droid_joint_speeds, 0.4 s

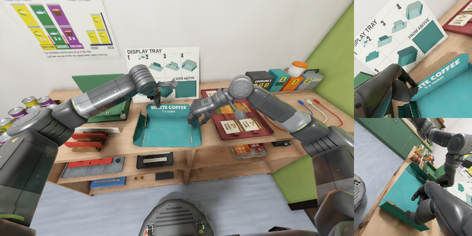R joints 67 50 -56 110 97 -69 -34, 434 -122 93, 8 9 -99, 9 99 9, 18, tips 15 24 125, 15 70 125, 7 43 74, -10 40 66, -21 39 59. L joints 83 24 -73 93 49 -84 59, 566 48 93, -3 0 -100, -99 10 3, 0, tips 15 -40 123, 17 -51 125, 6 -45 62, -10 -43 56, -22 -42 51. Torso joints 258. Base. Head -5 44. Camera 109 -7 496, 67 -6 -74, -9 -100 1

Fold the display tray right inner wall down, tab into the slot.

[-0.31, 0.24, 0.25, -0.13, 0.46, 0.17, -0.56, 0.82, 0.000, 0.000, 0.000, 0.000, 0.000, 0.000, 0.000, 0.000, 0.000, 0.000, 0.000, 0.000, 0.000, 0.000, 0.000, 0.00, 0.00, 0.00, 0.00, 0.00, 0.00, 0.00, 1.00, 0.000, 0.000, 0.000, 0.000, 0.000, 0.000, 0.000, 0.000, 0.000, 0.000, 0.000, 0.000, 0.000, 0.000, 0.000, 0.000, 0.000, 0.000, 0.000, 0.00, 0.00]
